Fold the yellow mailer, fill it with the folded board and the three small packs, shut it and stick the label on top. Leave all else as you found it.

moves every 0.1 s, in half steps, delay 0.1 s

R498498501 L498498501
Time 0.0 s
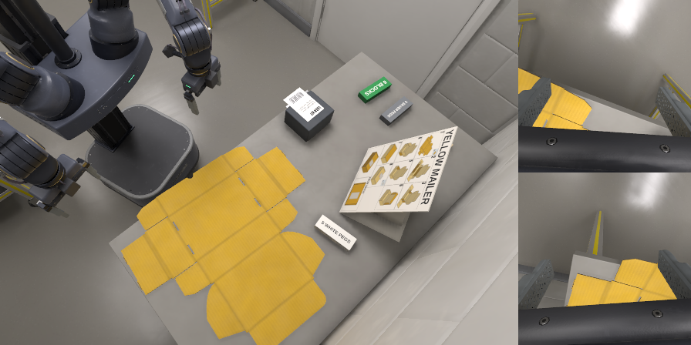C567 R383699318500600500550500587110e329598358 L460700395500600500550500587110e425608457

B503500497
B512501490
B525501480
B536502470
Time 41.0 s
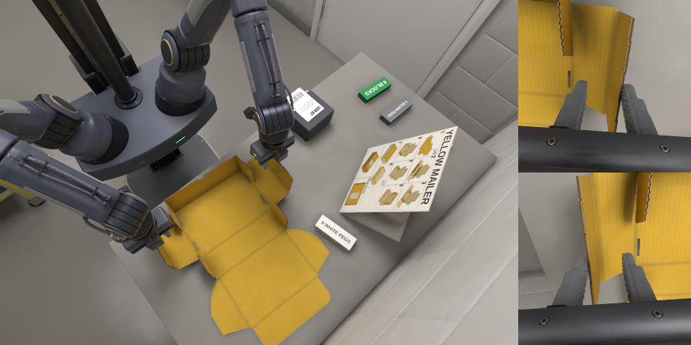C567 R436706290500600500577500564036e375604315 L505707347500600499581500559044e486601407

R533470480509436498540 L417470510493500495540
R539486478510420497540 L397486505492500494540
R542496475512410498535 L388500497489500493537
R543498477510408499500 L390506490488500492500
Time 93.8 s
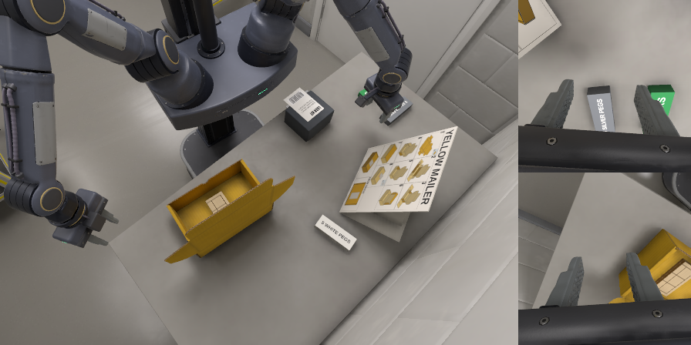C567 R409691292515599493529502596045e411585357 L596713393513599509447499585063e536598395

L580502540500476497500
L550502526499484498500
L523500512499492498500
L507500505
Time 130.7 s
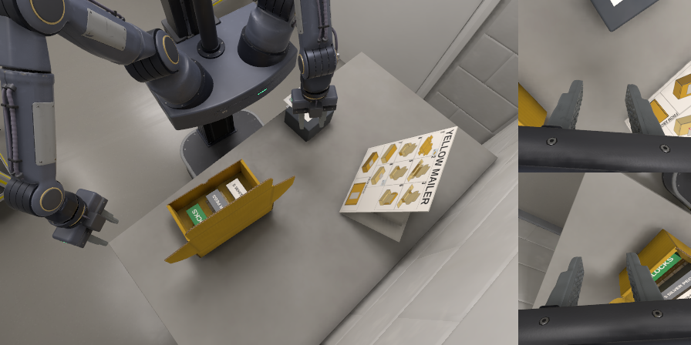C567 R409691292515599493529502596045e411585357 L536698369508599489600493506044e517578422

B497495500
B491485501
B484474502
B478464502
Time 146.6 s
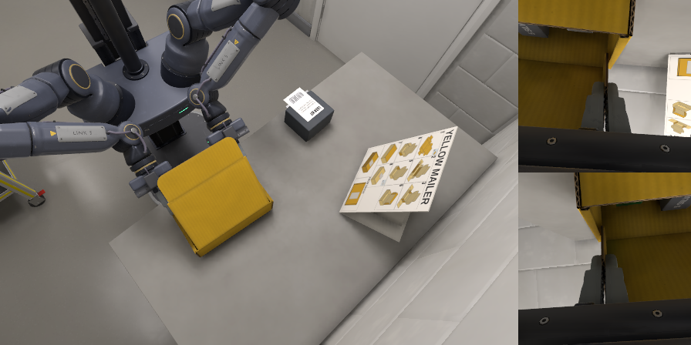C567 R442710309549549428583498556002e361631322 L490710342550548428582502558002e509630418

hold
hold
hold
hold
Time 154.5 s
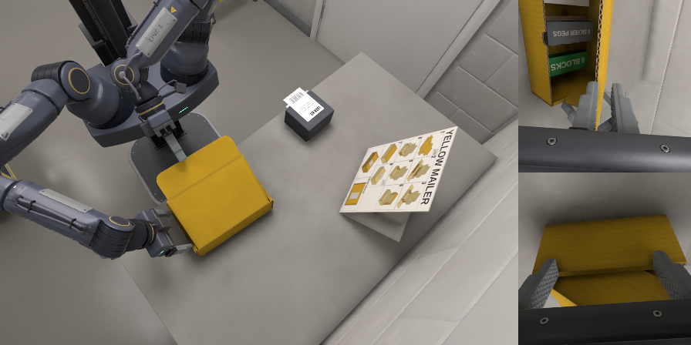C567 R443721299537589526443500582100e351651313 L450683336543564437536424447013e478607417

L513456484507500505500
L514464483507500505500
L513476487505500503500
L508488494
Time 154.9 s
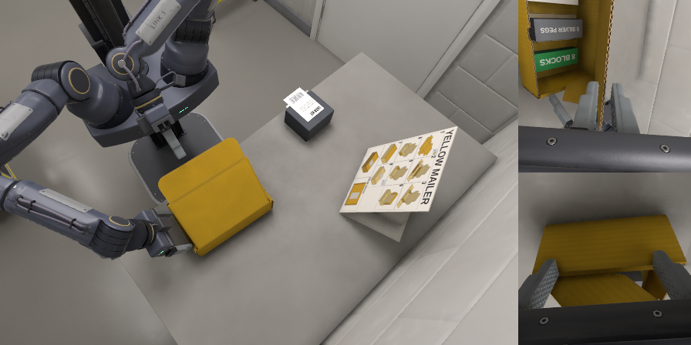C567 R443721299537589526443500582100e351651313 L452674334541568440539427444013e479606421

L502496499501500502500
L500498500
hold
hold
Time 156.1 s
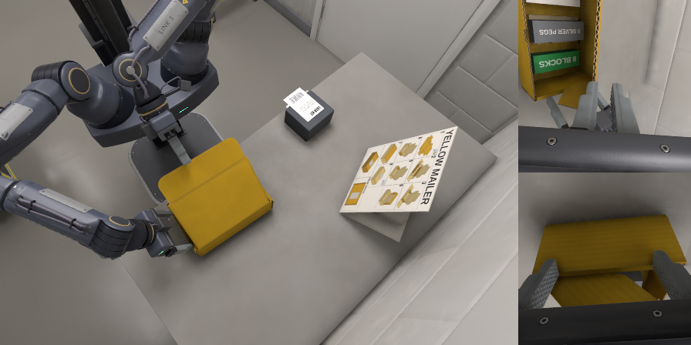C567 R443721299537589526443500582100e351651313 L455675330539573444541431440013e481607419

L497520505493500495500
L490530516489500493500
L490540519487500490500e493504482
L491546518485500489500
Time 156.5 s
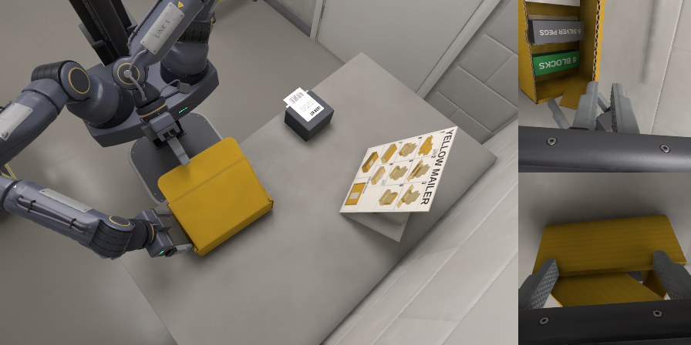C567 R443721299537589526443500582100e351651313 L454679332542568440539427444013e480607418

L494552515484500490500
L496556511485500492500
L501562507492498494500
L503566497497500497500
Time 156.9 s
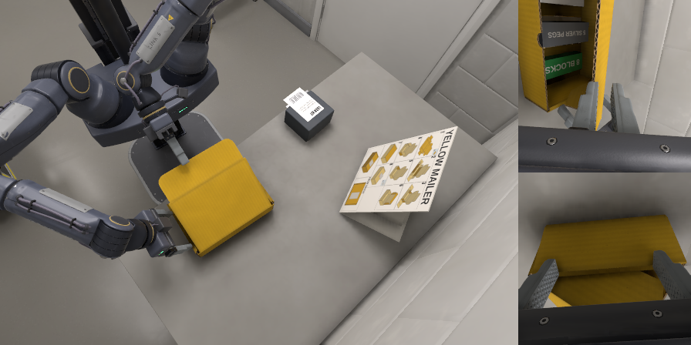C567 R444721299537589525444500583100e352651313 L451689336546558433533419452013e477609412

L510568487
L512566480
L515562474
L516550476
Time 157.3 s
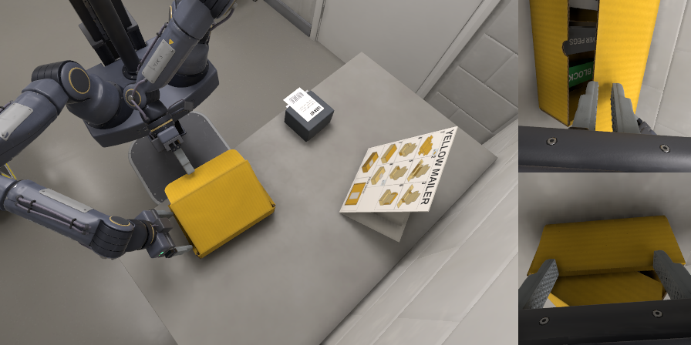C567 R444721299538589525445500583100e351651313 L453705333547558433533418452013e476617399

L511528485
L503510495
hold
hold
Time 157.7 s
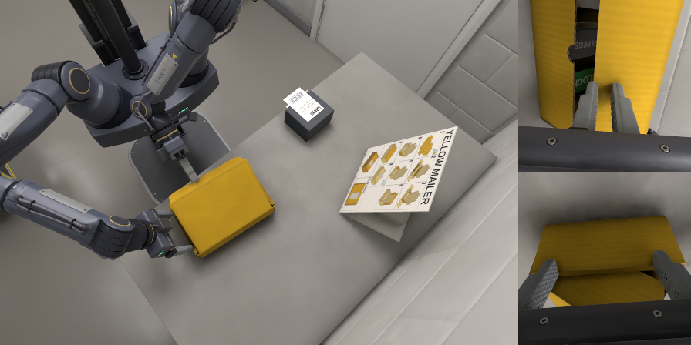C567 R444721299538589525445501583100e351651313 L455708331547558433533418453013e476619396

L507504496498502501500
L512506493500506500500
L515500490503504500500
L514496488505500503500
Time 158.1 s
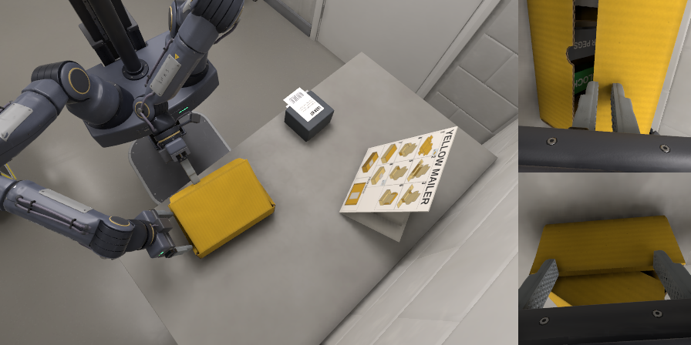C567 R444721299538589525445501583100e351651313 L455709330545558432531418451013e477620397

L509512495508498506500
R496522508498496504500 L505528503511500507527
L502524506e512514493
hold
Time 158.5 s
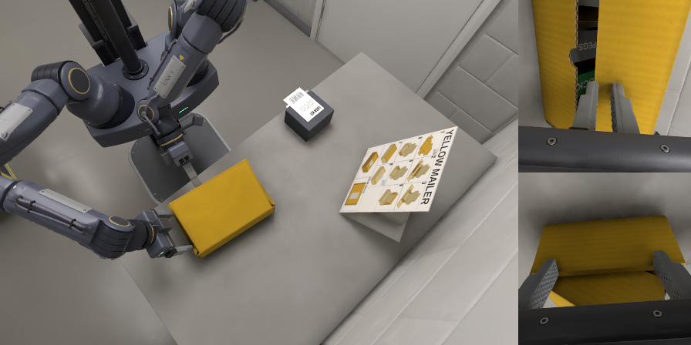C567 R444721299538589525445501583100e351651313 L456712329542563435534423447013e479620397

L504504502501498502500
hold
hold
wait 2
L504508502505498503500
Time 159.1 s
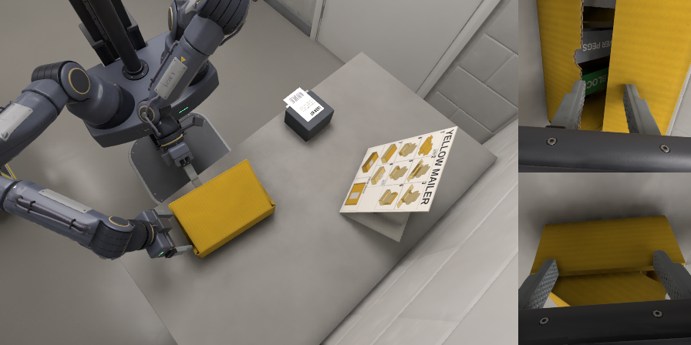C567 R444721299538589525445501583100e351651313 L456712330542564435535423446040e480621397

L503514503511498507500
L501522507512498508500
L501526510512500508500
L497528513511500507500
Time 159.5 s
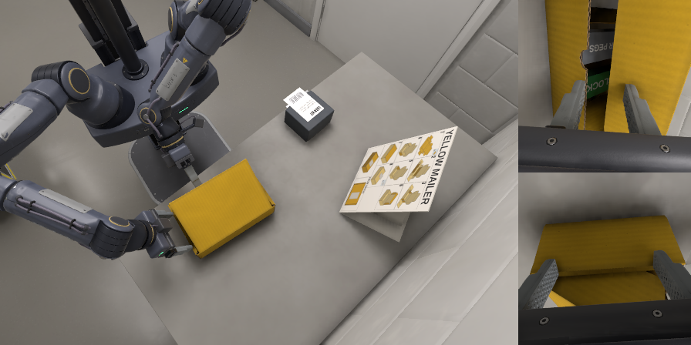C567 R444721299538589525445501583100e351651313 L455715330540569439538427442040e481622397

L497528513509498505500
L497526513
L499522511
L501514507501500502500
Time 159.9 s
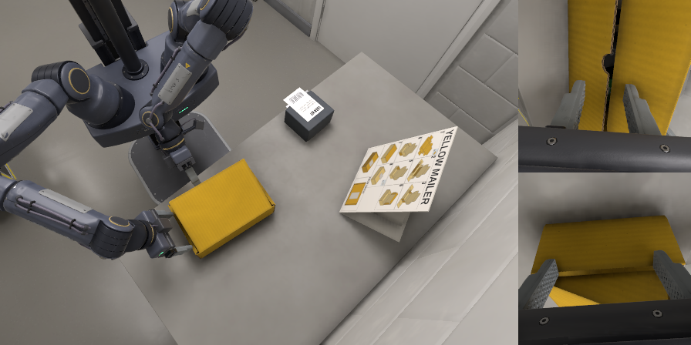C567 R444721299538589525445501583100e351651313 L454720332537574443540432438040e482624395

hold
hold
hold
R497504505498498504460 L503492513
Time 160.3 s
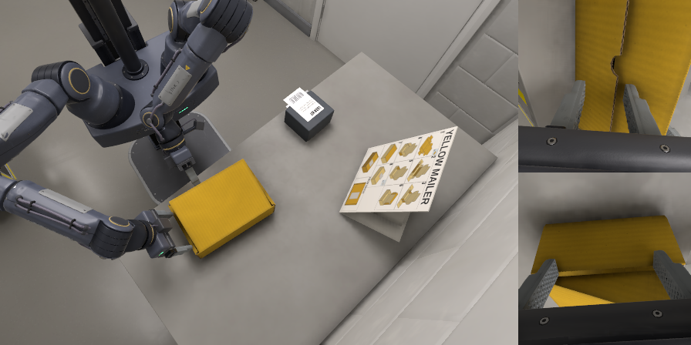C567 R444721299538589525445501583100e351651313 L454722333536574443540433438040e482624394

R497480503498500504460 L505482527500498500490
R500440500498500504460 L523468543
R505406503e507460515 L546458552501500502500
R517410527498502501460e508458516 L576458554
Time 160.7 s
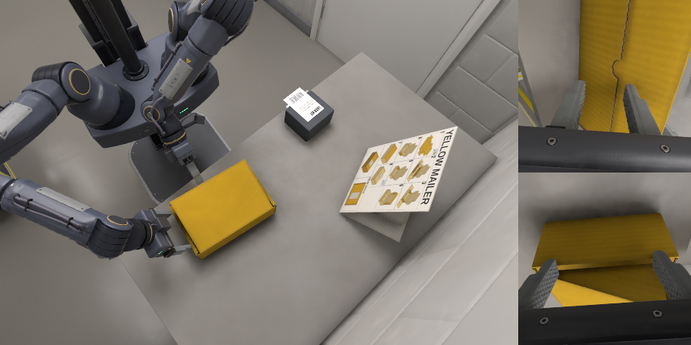C567 R444716298537590525445500583093e351647315 L456718338537574444541433438040e483621399

R531432555498502504460e517458517 L599462550503500500500
R543466579495500507460 L611464548
R549496590495500509460 L613462549501500502500
R540524579493500511465 L613462549501500502500
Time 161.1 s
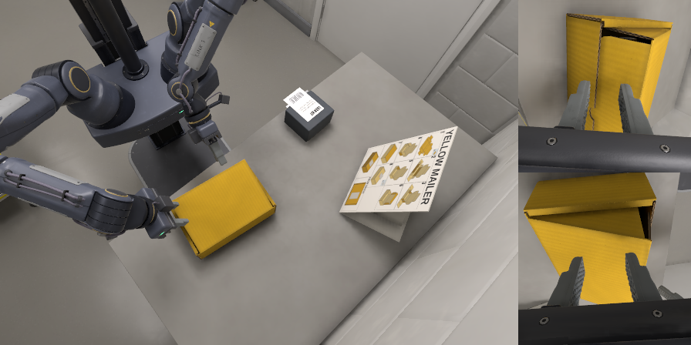C567 R450701308535591522445500584036e355638318 L475710348536575445541434437030e491611423

R526540556494500508500 L611462548
R511548532497500505500 L607462544503500500500
R500550518 L600464542
R495548509 L577474532
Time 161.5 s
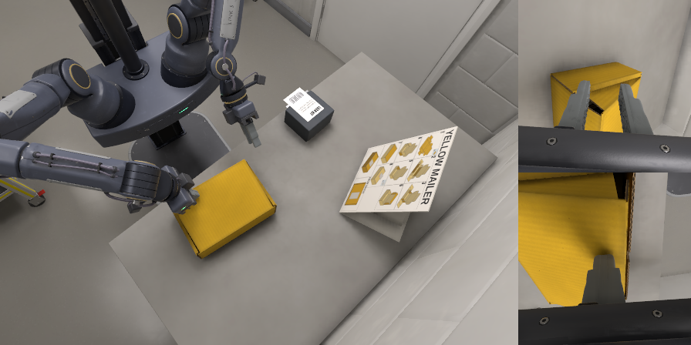C567 R456708321529594519445500584000e363635319 L499702358535576446542435436030e487604447

R495544507 L549484521
R497536503e501520489 L525490511
R497528503e502518490
R498516501e501512494
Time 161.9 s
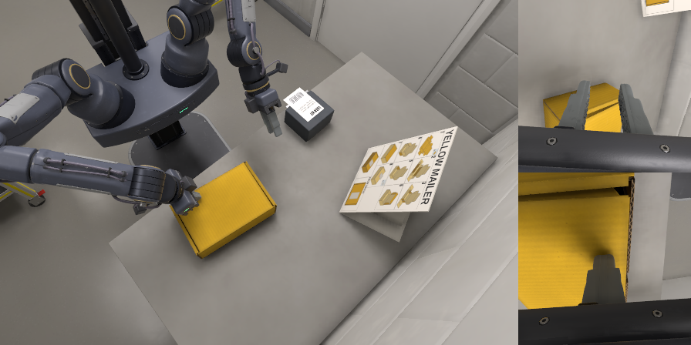C567 R455717322528594519445500584000e364639317 L511698363535576446542435436030e484603455

R498508501
R498498501
R497488497
R494476487
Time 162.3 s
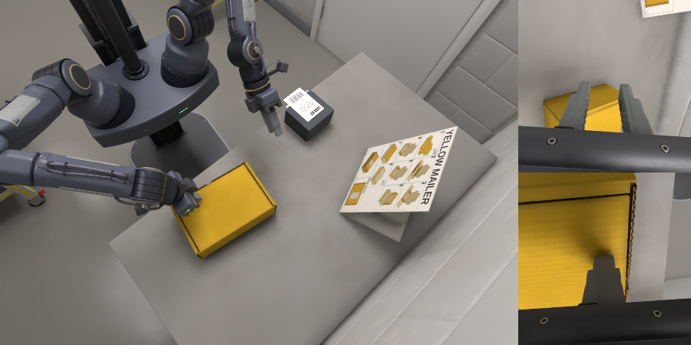C567 R455719322528594519445500584000e364640317 L511698363535576446542435436030e483603455

R488468473
R480468454
R474470438
R471474431
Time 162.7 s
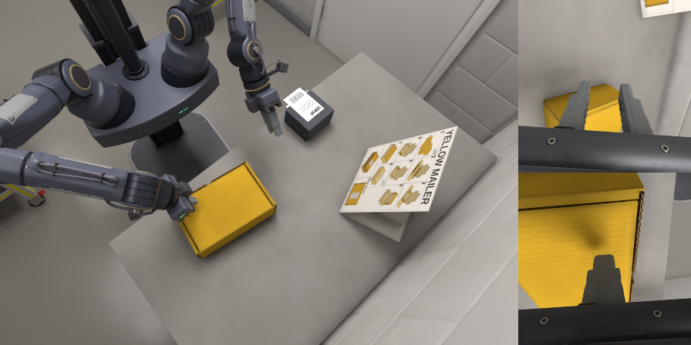C567 R453714316529594519445500584000e361639317 L511698363535576446542435436030e483603455

R471474428
R472476432
R474478438
R480482451
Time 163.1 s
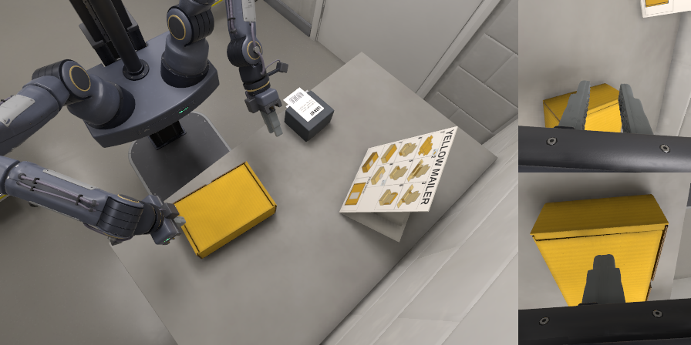C567 R447708301529594519445500584000e358640317 L511698363535576446542435436030e483603455

R487488469
R493494485
hold
hold
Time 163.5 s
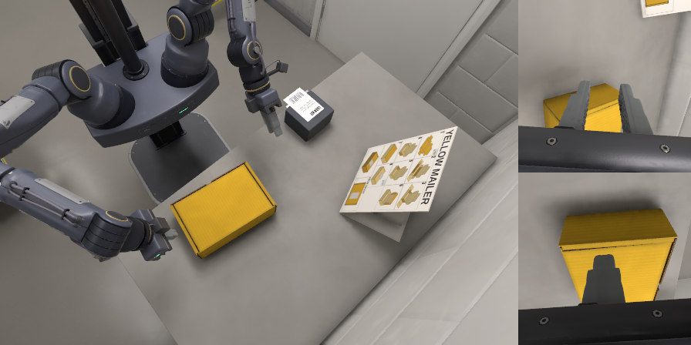C567 R444706293529594519445500584000e357641316 L511698363535576446542435436030e483603455

hold
hold
hold
R500498503
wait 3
B499500504
B497501514
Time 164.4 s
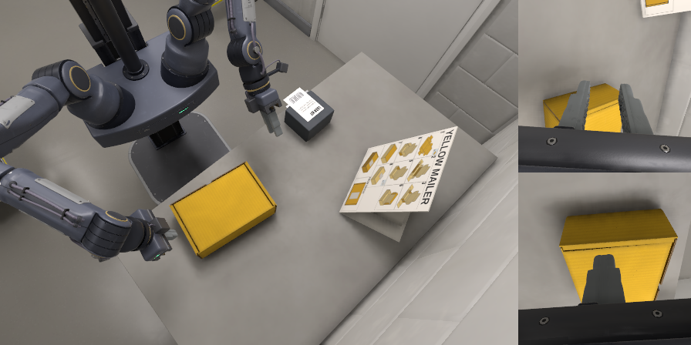C567 R444706293528594519445500584000e357641317 L511698363535576446542435436030e483603455

R500498503 B494502528
R501498504 B491502542
B488502555
B487503564
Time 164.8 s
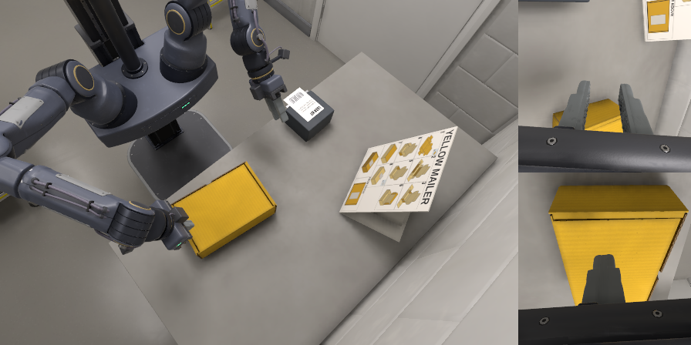C567 R459706303526594522435500576000e370641316 L517698381542576451549435442030e478603469

B486504569
B484504574
B484503573
B486503567
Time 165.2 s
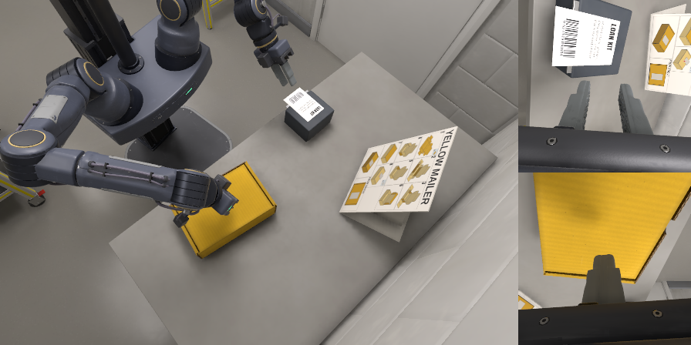C567 R480706323521594527422500563000e388641318 L522698410550576459559435452030e470603486

B488503559
B490502548
B492502536
B496501521
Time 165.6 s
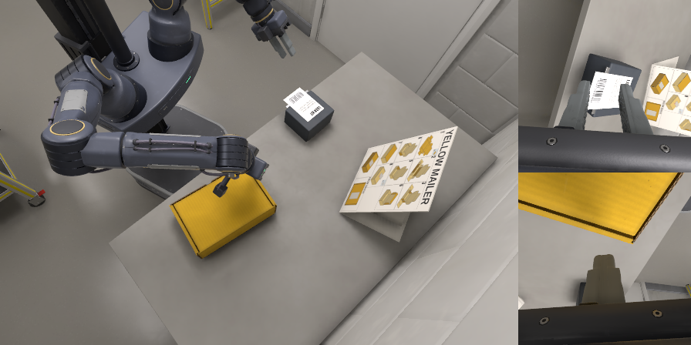C567 R495706343516594530413500549000e406641323 L522698436556576468566435462030e457603503

hold
hold
hold
hold
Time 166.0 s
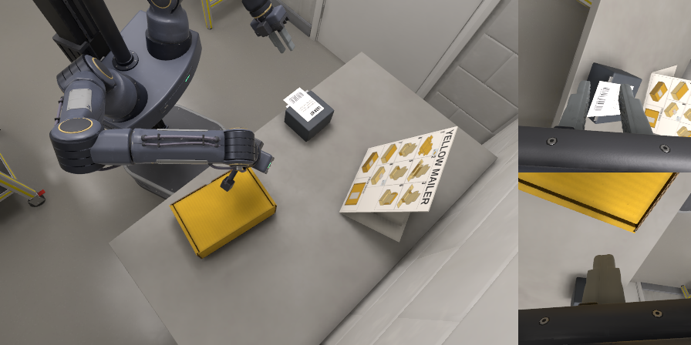C567 R497706345516594530412500547000e410641325 L522698439557576470567435464030e454603506

hold
hold
R488494492500502500500 L492502499498490507500
R475488479500506500500 L486504499494480515500
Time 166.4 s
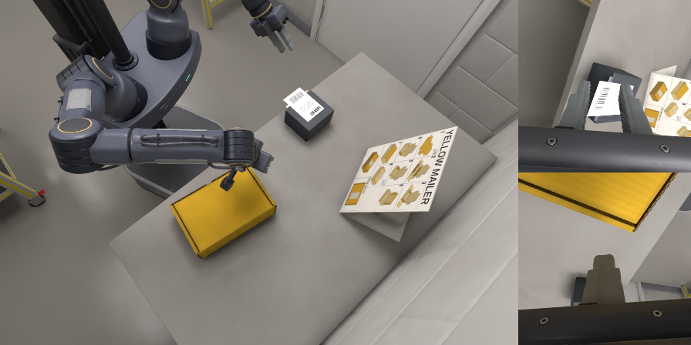C567 R497706345516594530412500547000e410641325 L522698439557577470568436464030e454603506

R452488454500512500500 L476508494488464526500
R432492434500518500500 L467512491483450535500
R415498417500524500500 L460514489481440542500
R409500412500524500500e410484492 L458514491482438544500
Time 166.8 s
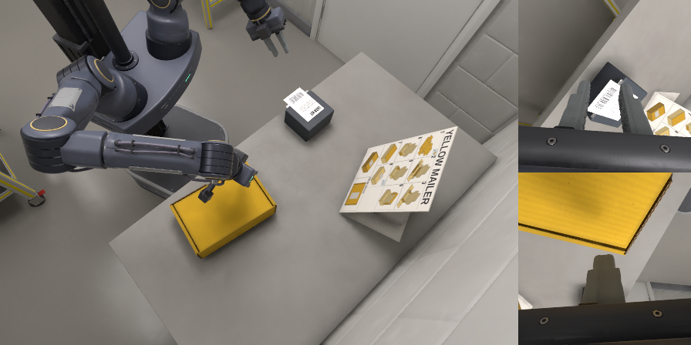C567 R486704334519594528418500557000e399637323 L516700437547585478587451494030e456603505

R406502409500524500500 L459516488482438544500
R405504408500526500500 L457516486480438545500
R405504408500526500500 L457514486480436545500
R406502409500526500500 L457514486480436545500
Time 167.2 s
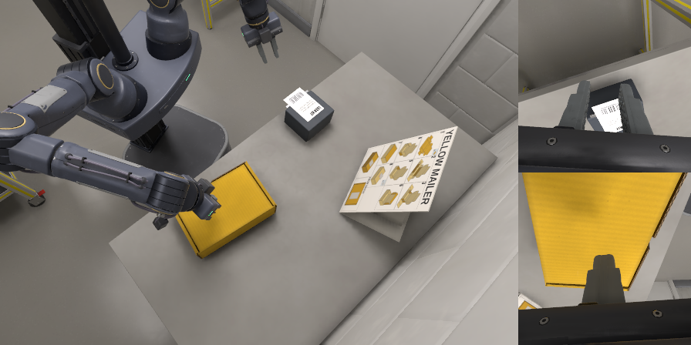C567 R463705311525594524432500573000e376632323 L506704434523596482587488548030e461605502

R411502415500524500500e443500506 L457512486479438544500
R415504420498522501500 L457512486477436545500
R436502439498516501500 L459510482479438546500
R459500464500510500500 L462510482480440545500
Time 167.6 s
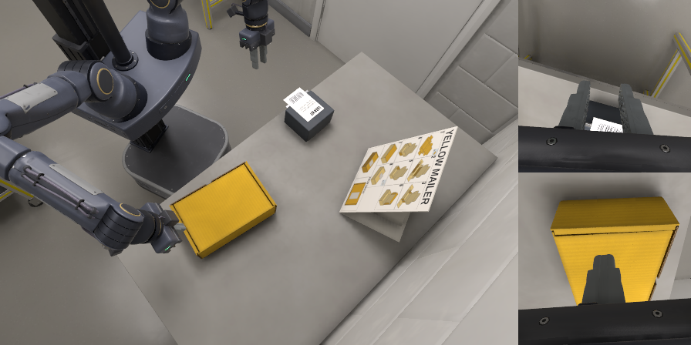C567 R447706295528594519443500582000e367632325 L498706431504597474559519579030e463606502

R480500483500506500500 L463510481479438544500
L467510483476438540500
L486512480469442528500
L513512478461446512500e512520537
